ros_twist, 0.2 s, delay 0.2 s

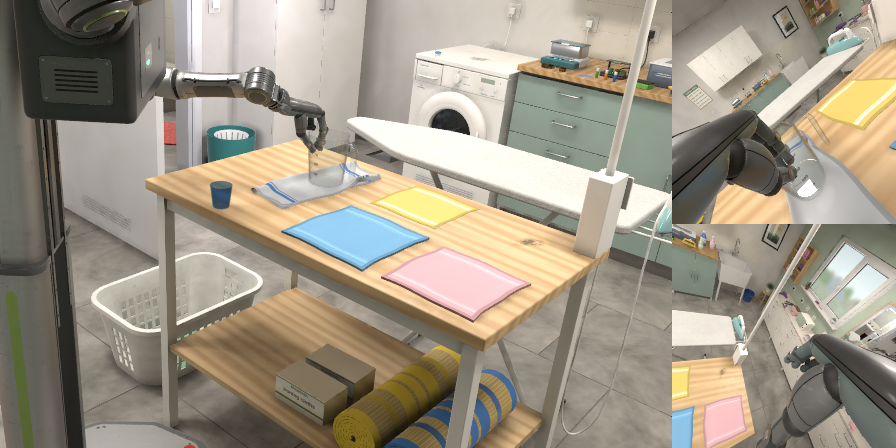R 708 70 1697, 0 0 -100, 100 0 0, 114, tips 18 -13 147, 25 124 148, 5 125 149, -15 125 145, -33 123 122. L 484 577 982, 24 14 -96, -83 -48 -27, 1, tips 22 -47 148, 26 -67 150, 9 -64 147, -12 -51 66, -26 -50 60. Camera 369 -1371 1618, 9 91 -41, 100 -7 7

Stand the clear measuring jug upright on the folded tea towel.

right_twist: {linear: {x: 0.000, y: 0.000, z: 0.000}, angular: {x: 0.00, y: 0.00, z: 0.00}}
right_gripper: {position: 0.114}
right_thumb: {thumb_x: 0.000, thumb_y: 0.000, thumb_z: 0.000}
right_index: {index_x: 0.000, index_y: 0.000, index_z: 0.000}
right_middle: {middle_x: 0.000, middle_y: 0.000, middle_z: 0.000}
right_ring: {ring_x: 0.000, ring_y: 0.000, ring_z: 0.000}
right_little: {little_x: 0.000, little_y: 0.000, little_z: 0.000}
left_twist: {linear: {x: 0.000, y: 0.000, z: 0.000}, angular: {x: 0.00, y: 0.00, z: 0.00}}
left_gripper: {position: 0.015}
left_thumb: {thumb_x: -0.008, thumb_y: 0.045, thumb_z: 0.001}
left_index: {index_x: 0.003, index_y: -0.037, index_z: -0.006}
left_middle: {middle_x: -0.001, middle_y: -0.036, middle_z: 0.001}
left_ring: {ring_x: 0.003, ring_y: 0.009, ring_z: 0.020}
left_little: {little_x: 0.000, little_y: 0.009, little_z: 0.018}
